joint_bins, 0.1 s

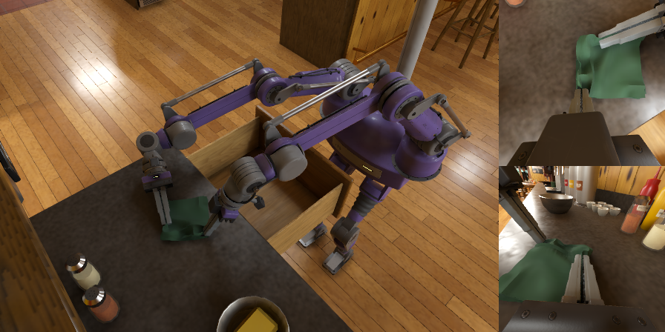R joints 12 68 93 73 78 86, 757 -124 278, 36 87 -34, 93 -38 0, 3. L joints -14 39 97 5 55 -15, 684 -23 280, 42 -21 -88, -44 -90 0, 2. Torso joints 281. Camera 919 422 1149, -42 -49 -77, -77 64 1

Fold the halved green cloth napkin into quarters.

128 128 128 128 128 128 17 128 128 128 128 128 127 37 128
